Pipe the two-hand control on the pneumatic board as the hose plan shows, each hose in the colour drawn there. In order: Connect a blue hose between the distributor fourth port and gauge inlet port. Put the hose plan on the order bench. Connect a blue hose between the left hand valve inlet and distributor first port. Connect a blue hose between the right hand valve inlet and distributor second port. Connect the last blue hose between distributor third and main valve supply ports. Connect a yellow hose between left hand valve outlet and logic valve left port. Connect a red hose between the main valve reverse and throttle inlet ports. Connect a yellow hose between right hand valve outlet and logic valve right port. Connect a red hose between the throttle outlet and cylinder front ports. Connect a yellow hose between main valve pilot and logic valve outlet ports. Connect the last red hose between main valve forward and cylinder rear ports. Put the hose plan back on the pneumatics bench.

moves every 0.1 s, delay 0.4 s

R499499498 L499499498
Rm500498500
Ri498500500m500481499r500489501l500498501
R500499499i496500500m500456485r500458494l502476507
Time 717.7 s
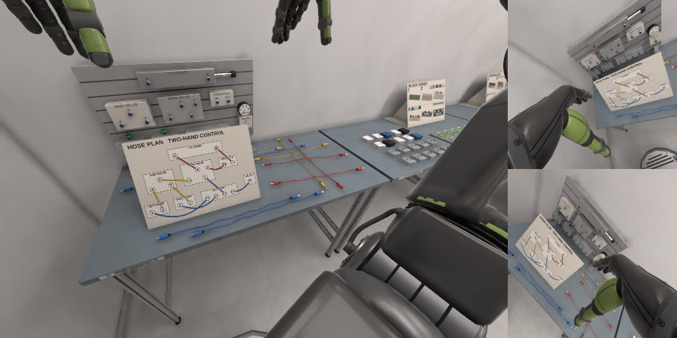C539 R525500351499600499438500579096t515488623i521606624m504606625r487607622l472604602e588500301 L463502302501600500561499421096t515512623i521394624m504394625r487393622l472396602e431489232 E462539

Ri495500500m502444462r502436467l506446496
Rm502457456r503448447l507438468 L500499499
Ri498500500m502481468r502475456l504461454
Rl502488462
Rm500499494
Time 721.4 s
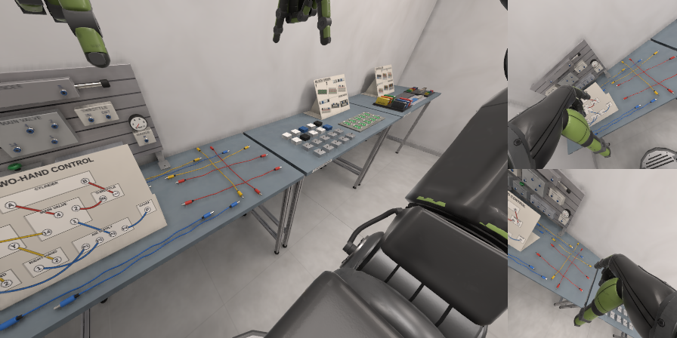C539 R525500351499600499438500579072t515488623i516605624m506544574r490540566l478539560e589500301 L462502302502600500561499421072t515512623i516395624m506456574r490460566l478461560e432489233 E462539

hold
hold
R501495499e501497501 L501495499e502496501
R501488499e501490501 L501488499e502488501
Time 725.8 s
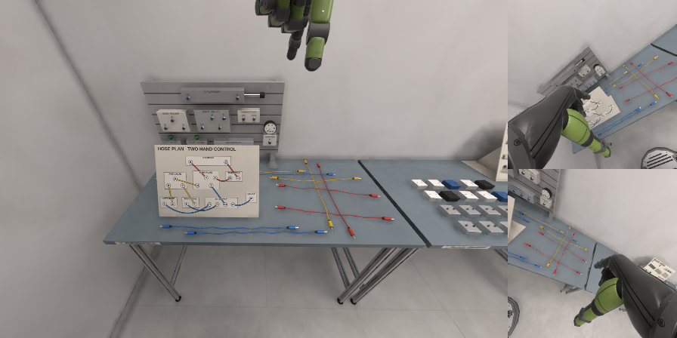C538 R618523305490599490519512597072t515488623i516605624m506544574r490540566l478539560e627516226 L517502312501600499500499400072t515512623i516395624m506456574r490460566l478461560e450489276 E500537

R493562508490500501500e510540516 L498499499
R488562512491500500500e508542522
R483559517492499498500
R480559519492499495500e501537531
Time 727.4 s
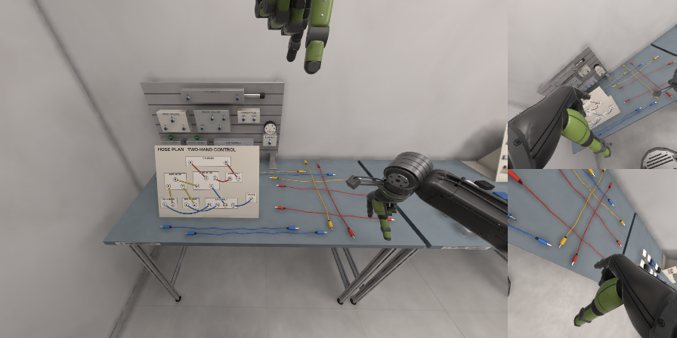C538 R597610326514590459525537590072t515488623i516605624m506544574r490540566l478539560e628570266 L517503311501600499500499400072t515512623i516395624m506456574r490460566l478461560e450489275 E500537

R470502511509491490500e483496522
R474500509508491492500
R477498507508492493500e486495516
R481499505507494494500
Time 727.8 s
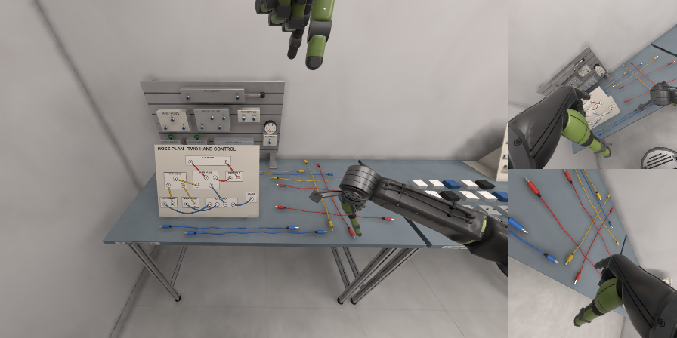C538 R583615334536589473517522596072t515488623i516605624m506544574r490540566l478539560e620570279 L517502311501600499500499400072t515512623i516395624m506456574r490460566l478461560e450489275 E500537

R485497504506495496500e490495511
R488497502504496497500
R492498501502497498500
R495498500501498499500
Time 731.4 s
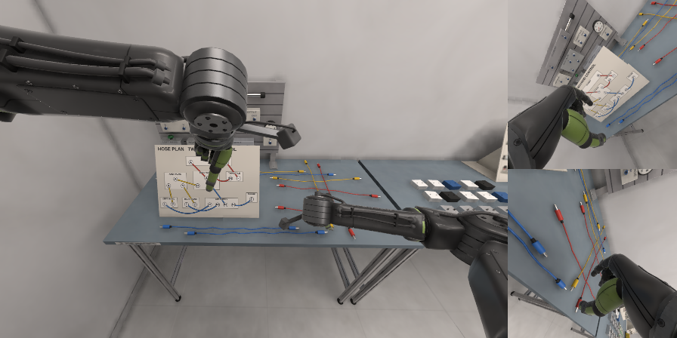C538 R566624342556583501498500600037t515510625i516581626m506544573r490540565l479539559e610572290 L481558323469595499500499400042t515492625i515414626m506456574r490460566l479461559e421505286 E500537

R499505498t500499500i500503500r500500502l500500501 L477537506500500506500t500497500i500504500m500500501r500500501l501500500
R499505499 L476537506500500507500i500501500m500500501
R499504500t500499500i500501500 L476536506500500507500t501493499i501508499m500500499r500500499l500500499
R499504499t500506500i500493500m500500499r500500499 L476536506500500506500t500497500i500505500m500500499r499500500l500500501e496516507
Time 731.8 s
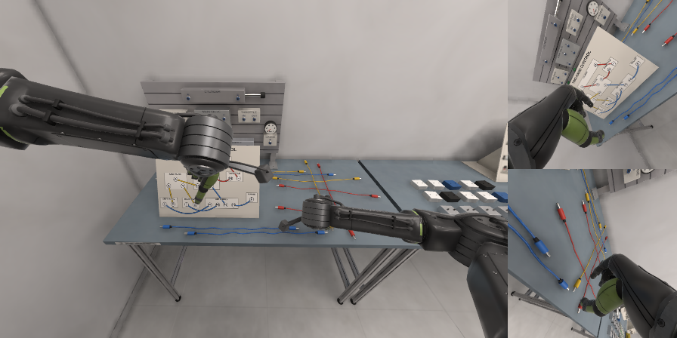C538 R567627342556583501498500600029t515516624i515576625m506543573r490540565l479539558e610573290 L470576327459591500500499400032t515485624i515419625m506456574r490459566l478460559e417511289 E500537

R500505499t500505500i500496500m501500500r500501500 L477535506501500506500t501492499i501508499r500500499l500500499
R500505499t500501500i500499500r500501500 L478535506501500505500t499499501i499502501m500500501r500500501l500500501
R500504499t501510499i501492499m500500499r500500499l501500499 L480536506500500505500t500493499i500507499m500500499r500500499l500500499
R499504499t500503500i500497500m499500501r500499500l501500500e498499502 L483538508t499499501i499501501m500500501r500500501l500500501
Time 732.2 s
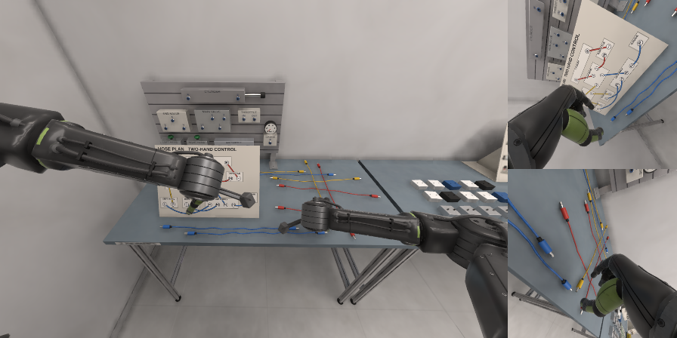C538 R566629342556583501498500600029t515516624i515577625m506544574r490540566l478539559e610574290 L459592330450587499500499400021t515478624i515428625m506456574r490460566l479460559e414520293 E500537

R500504499501500500500t500503500i500497500 L487540509t501492498i501508498m500500499r500500499l500500499
R500504499m500500501r500500501l500500501 L489541509t500500501i500500501m500500501r500500501l500500501e494537508
R500505499t500508499i500492499m500500498r500501499l500500499 L490540509t501495499i501506499m500500499r500500499l500500499e491543505
R499504499t499503500i499497500m501500500r500501500l500500501 L490537508t499503501i499497501m500500501r500500501l500500501e491542502
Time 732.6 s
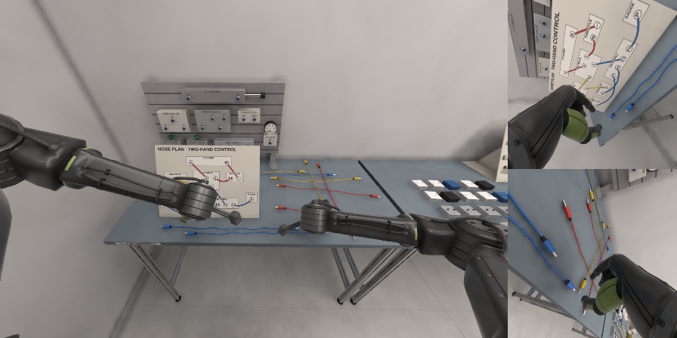C538 R566632342556583501498500600023t515520624i516573625m507543574r490541566l479539559e609575289 L451606333444583499500499400015t515475624i515432625m506457573r490460566l479461559e412528296 E500537

R500503499t499503501i499497501 L491533507t500495499i500505499m500500499r500500499l501500499
R500501499t500499500i500501500m500500501r500500501l500500501 L493524506t499502501i499498501m500500501r500500501l501500501
R500502498t501511497i502488497m499500499r500500499l500500498 L496516504
Rt501505499i501494499m499500500r500499500l500500499 L499507501t500503501
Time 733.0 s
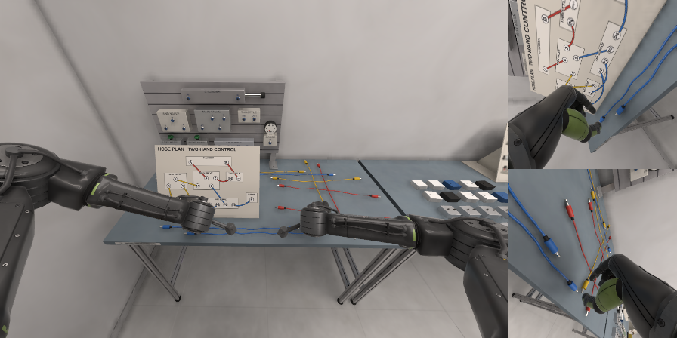C538 R566634342556583501498500600013t516527624i516566625m506543573r490541565l479539559e609575289 L445625337444583499500498400008t515470624i516437625m506457573r490460566l478461559e410542299 E500537

Rt501512497i501487497m500500498r500500498l500500498 Li500499500
R500499499t499494502i498506502m500500501r500500501l500500501
Rt499494502i499507502
hold
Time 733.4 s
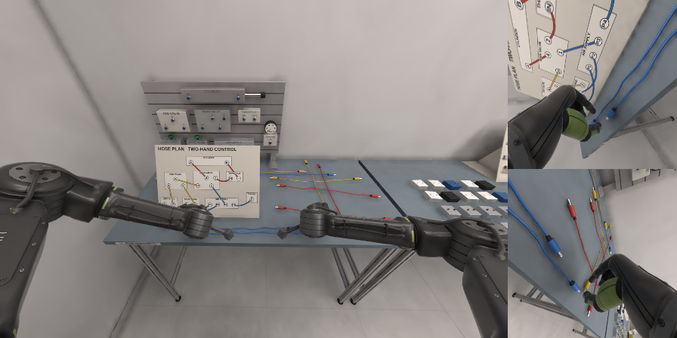C538 R566635342556583501498500600009t515529624i516564625m506543574r490541566l479539560e609576289 L443635340444583499500499400008t515470624i515436626m506457573r490460566l479461559e409551299 E500537

hold
hold
R501499499 L500498499
hold
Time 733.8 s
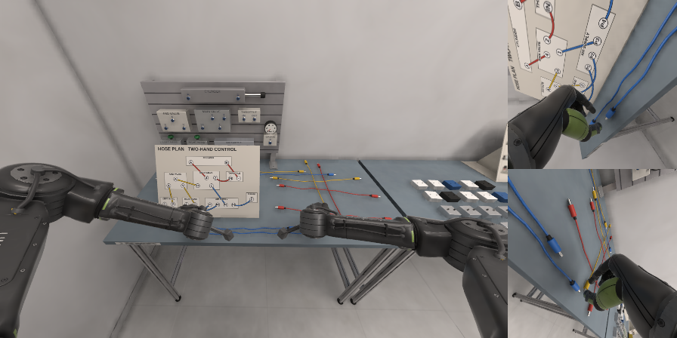C538 R566635342556583501498500600007t515530624i515563625m506543574r490540566l478539559e609576290 L443635340444583499500499400010t515471625i515435626m506457574r490460566l479461560e409552299 E500537

hold
hold
R500500499 L500500499e498505499
R500502499 L500502499
R500503499 L500504499e499510500
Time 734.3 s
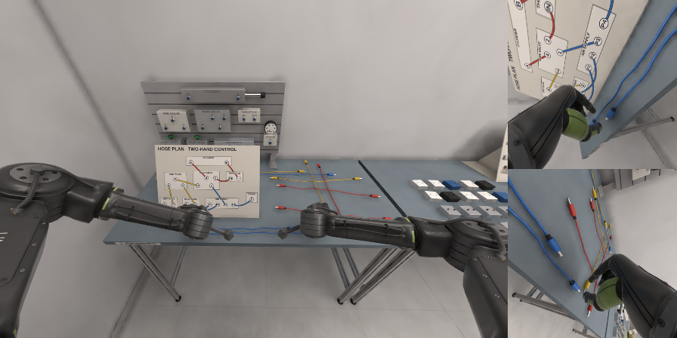C538 R567636342556583501498500600010t515529624i516564626m506543574r490541566l478539560e609576289 L443635340444583499500499400010t515471625i515435626m506457574r490460566l479461560e409552299 E500537

R500503499 L500504499
R500505499 L500506499e501510500
R500506499 L501506499501501500500
R500504499 L501504500
R500503499500501499500 L501504500
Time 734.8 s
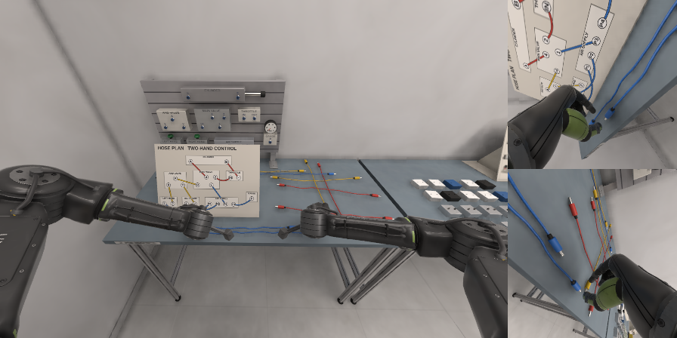C538 R567636342556583501498500600010t515529624i516564626m506543574r490541566l478539560e609577289 L443636340444583499500499400010t515471625i515435626m506457574r490460566l479461560e408554299 E500537

R500504499 L501505500
R500505499500500500500 L500505499
R500505499 L500505499
R501504499 L500505500
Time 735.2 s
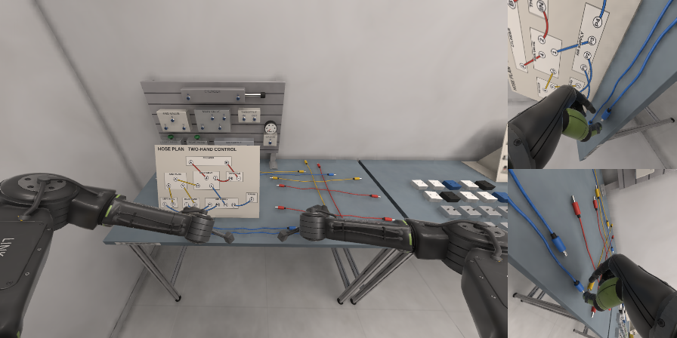C538 R567639342556583501498500600010t515529624i516564626m506543574r490541566l478539560e609578289 L443638340444583500499500400010t515471625i515435626m506457574r490460566l479461560e408557299 E500537

R500504499 L500505500
R500505499 L500505499
R500505499 L500504499
R500504498 L500504499
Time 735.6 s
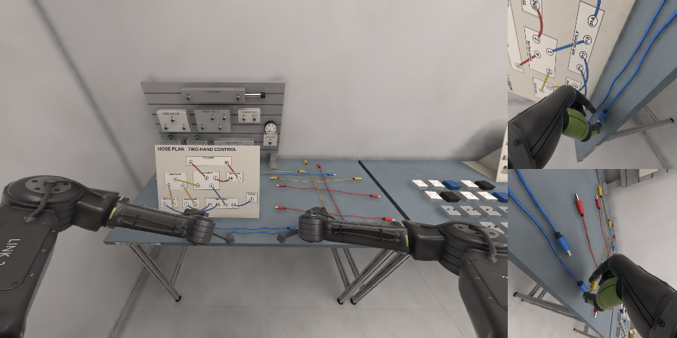C538 R567641342557582501499500600010t515529624i516564626m506543574r490541566l478539560e608579289 L444641340444583500499500400010t515471625i515435626m506457574r490460566l479461560e409559299 E500537

R500504498 L500504499
R499503499 L500503499
hold
hold
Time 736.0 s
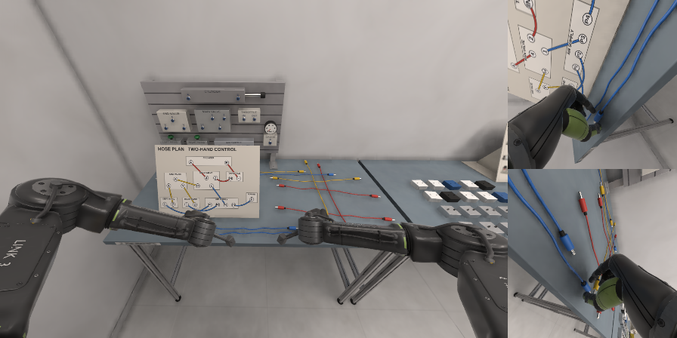C538 R567644342557582501499500600010t515529624i516564626m506543574r490541566l478539560e608580289 L444644341444583500499500400010t515471625i515435626m506457574r490460566l479461560e409561300 E500537

R500500499
hold
Rt500506500i500495500 Lt500494500i500506500
hold
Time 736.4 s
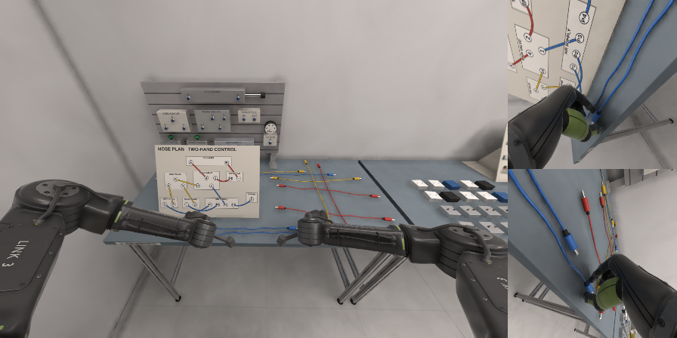C538 R567645342557582501499500600010t515529624i515564626m506543574r490541566l478539560e607581289 L444645341444583500499500400010t514471625i515435626m506457574r490460566l479461560e410562300 E500537

Rt501506500i501494500 Lt501494500i501506500
Rt500505500i501493500 Lt501494500i501508500
Rt500505500i501492500 Lt500494500
Rt500505498i501492497 Lt501498499i501505498
Rt503518493i504480491m500500498r500500498l501500498 Lt502486494i503516493m500500499r500500498l500500499
Rt504529486i506469484m500500497r500500497 Lt503474488i505528486m500500497r500500497l500500497
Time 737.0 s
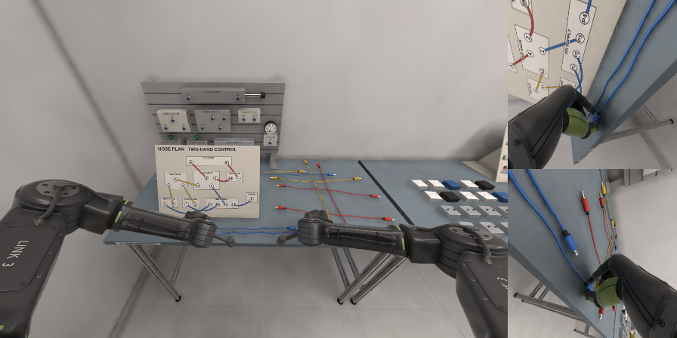C538 R567645342557582501499499600003t515534625i515561626m506543574r490541566l478539560e607581289 L444645341444583500499500400003t515466625i515439626m506457574r490460566l479461560e410562300 E500537

R500497499t505533484i507468483l501500497 L500498498t505466483i507533482
R500494498i506467483m500500497r500500497 L500494498t504467484m500500497r500500497
R500489499t504529486i506470485m500500497r500500497l501500497 L500489499m500500497r500500497l501500498
R499486499t503521492i504478491m500500497 L501485500t504474489i505526488m500500497l501499498
